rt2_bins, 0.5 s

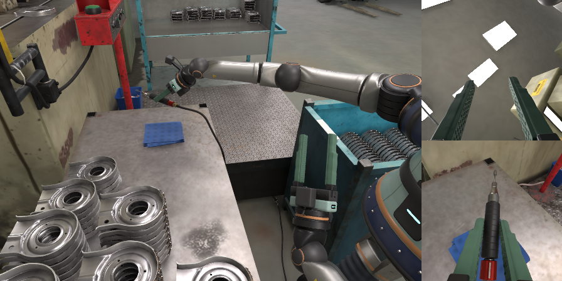R 633 -683 952, 61 -46 -64, -61 -79 -2, 22. L 307 -131 1109, -23 -66 72, 60 -68 -43, 50. Camera 596 308 1456, -13 -80 -59, -99 16 0

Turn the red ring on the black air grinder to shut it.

0 128 128 104 127 127 128 254 128 128 104 128 128 128 95
